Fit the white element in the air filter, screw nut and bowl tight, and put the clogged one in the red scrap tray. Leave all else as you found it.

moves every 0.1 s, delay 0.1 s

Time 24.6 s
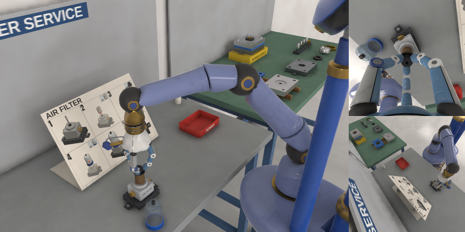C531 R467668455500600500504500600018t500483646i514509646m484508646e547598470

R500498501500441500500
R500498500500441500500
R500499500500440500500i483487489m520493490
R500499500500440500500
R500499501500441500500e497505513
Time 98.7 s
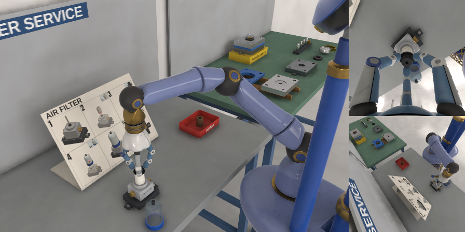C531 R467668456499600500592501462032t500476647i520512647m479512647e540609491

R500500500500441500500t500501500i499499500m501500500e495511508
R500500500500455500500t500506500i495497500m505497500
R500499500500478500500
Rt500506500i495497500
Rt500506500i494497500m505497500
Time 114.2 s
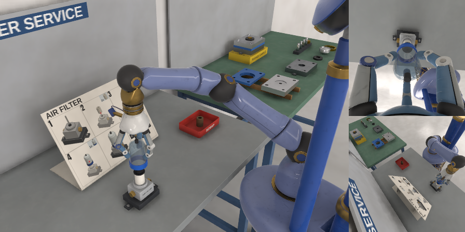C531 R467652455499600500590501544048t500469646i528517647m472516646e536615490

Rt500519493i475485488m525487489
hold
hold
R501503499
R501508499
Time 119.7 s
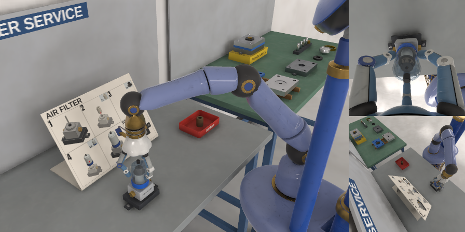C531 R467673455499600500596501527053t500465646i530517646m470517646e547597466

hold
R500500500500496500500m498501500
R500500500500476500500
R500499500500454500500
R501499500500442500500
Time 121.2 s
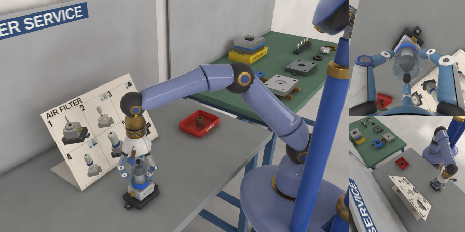C531 R468672455500600500411500546060t500462646i533519646m467519646e546600477

R501500500500440499500
R500499500500441500500
R500499500500441500500e497506513
R500500500500441500500
R500500500500440500500
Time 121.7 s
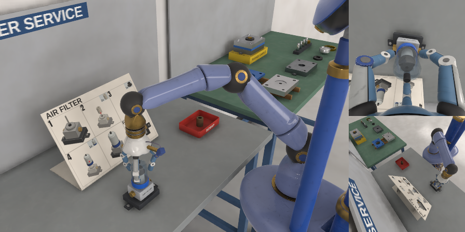C531 R468672455500600501418501443060t500462646i533519646m467519646e544602482

R501500500500440500500
R500500500500440500500
R500500500500441500500
R500500499501440500500e495511511
R501500499501440500500
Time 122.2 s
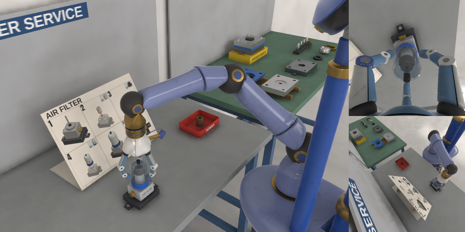C531 R468672456500600500512501401060t500462646i533519646m467519646e542606488

R500500500500440500500
R500500500500440500500
R500500500500440500500
R500500501500440500500
R500499501500440500500e494512509
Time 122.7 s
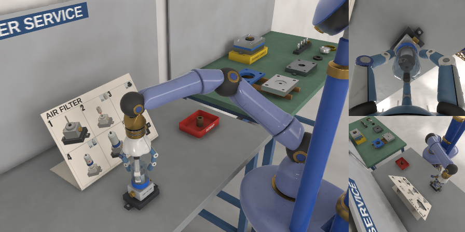C531 R467672455499600500594501465060t500462646i533519646m467519646e540611493

R500499500500441500500
R500500500500444500500t500502500i498499500m502499500
R500500500500464500500t500505500i496498500m504498500e496509506
R500500500500485500500
Rt500504500i496498500m504498500
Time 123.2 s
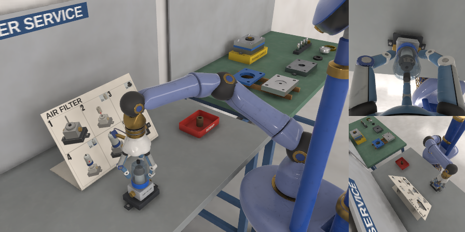C531 R467672455499600499588501548055t500465646i531518646m469518646e537616496

Rt500504500i496498500m499500500
R500500500500501500500t500501500i499499500m501500500
Rt500508498i490494497m510494497
Rt500515495i481489492m520488492
Rt500520492i475486488m525485488
R501500500500504500500m524486489
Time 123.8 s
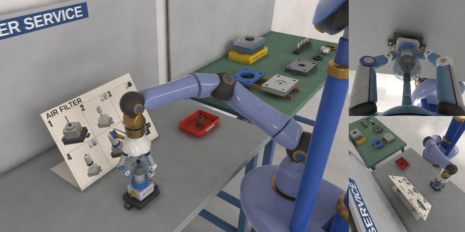C531 R467672455499600500588501548050t500468646i528516646m471517646e537617497

R501500500500525500500i477487489
R500500500500548500500t500518493
R500500500500560500500e504492494
R500500500500562500500
R500500500500561500500
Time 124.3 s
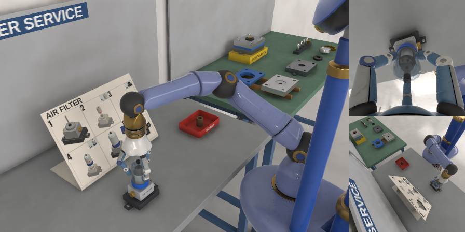C531 R467673455499600500600501504048t500468646i528516646m472517646e538614495

R500500499500562500500
R500500499500561500500
R500500500500561500500i476488489m522485490e503492492
R500500500500562500500
R500500499500562500500
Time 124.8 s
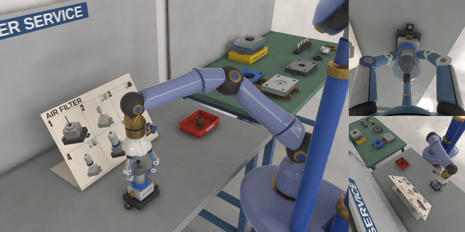C531 R468673456499600501538501408048t500468646i528515646m472517646e541608490

R500500499500561500500
R500500500500561500500
R500500500500562500500e503494492
R500500500500562500500
R500500500499562500500
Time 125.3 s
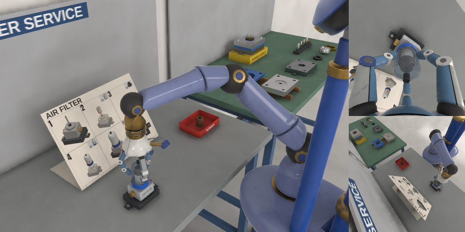C531 R468673455500600501434501425048t500468646i528515646m472516646e543604485

R500500500500561500500
R500500500500562500500
R500500500500561500500
R501500501500561501500
R501500501500561501500
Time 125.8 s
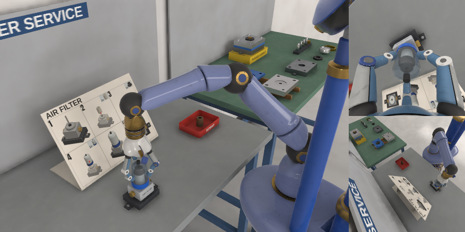C531 R468673455501600500404501527048t500468646i527516646m472516646e545601479

R501500500500561500500
R500500500500561500500i476489490m522484490e501498492
R501500500500562500500
R501500500500562500500
R501500500500562500500
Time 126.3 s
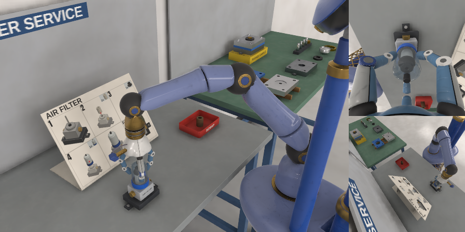C531 R467673455500600499481501598048t500468646i527516646m472516646e546599474

R501500501500562500500
R501500500500562500500
R501500500500559500500
R501500500501549500500
R500500500501537500500
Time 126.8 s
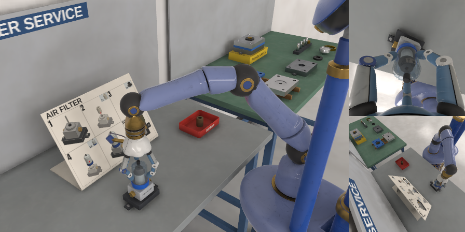C531 R467673455500600499579501561048t500468646i529514646m473517646e547598468

R500499501500521500500i472493489m518482490
Ri469498489m514478490
R500500502500503500500i467500488m512475490
Ri467501489m512474490
Rt500514496i474498492m512482493
R500500502500500500500t500505499i492499499m504494499
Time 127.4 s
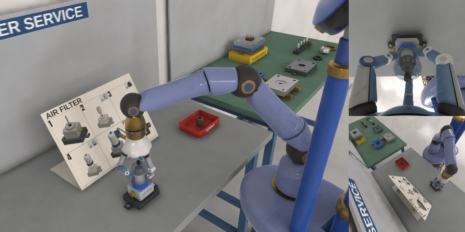C531 R467673455499600500594501533049t500468646i533509646m478521645e547597466

R500500502500497500500t500499500i501500500m500501500
R500499502500495500500t500499500i501501500m499501500
R500499502500494500500t500499500i501501500m499501500
R500499501500494500500t500498500i502501500m499500500
R500496501500495500500t500495500i504504500m494502500
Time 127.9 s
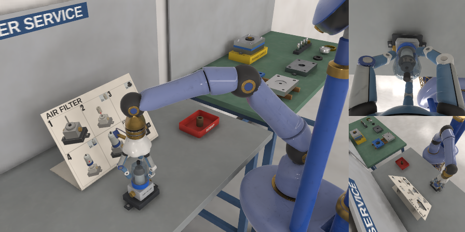C531 R467673455499600500592501540053t500466646i534510646m475523646e547597466

R500484500t500487500i507510501m486504500
R501469500i507511500m484503500
R504455500i505509500m489501500
R509448500i502506500m495499500
R523450502m498499500
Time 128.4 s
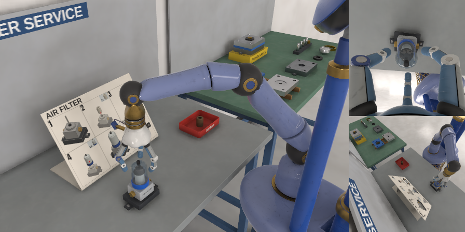C531 R468661455499600499590501544078t500453646i541520647m461526646e549596466

R536459504
R541470505
R538479504
R530487503
R522492503
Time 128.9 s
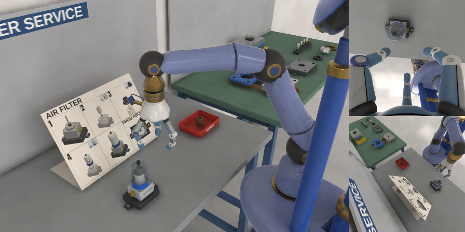C531 R484642457498600499590502544080t500452646i542524647m459524646e565585467

R512497502
hold
hold
hold
hold
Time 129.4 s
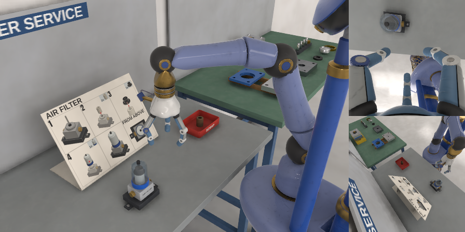C531 R490640458499600500590501544080t500452646i542524647m459524646e571582467

hold
hold
hold
hold
hold
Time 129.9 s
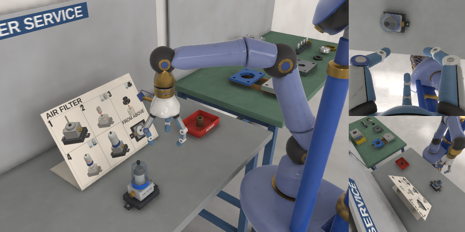C531 R490640457499600500590501544080t500452646i542524647m459524646e571583467

hold
hold
hold
hold
hold
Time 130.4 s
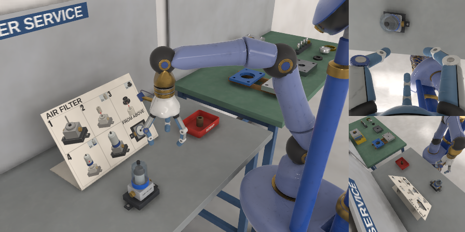C531 R490640457499600500590501544080t500452646i542524647m459524646e571583467

done
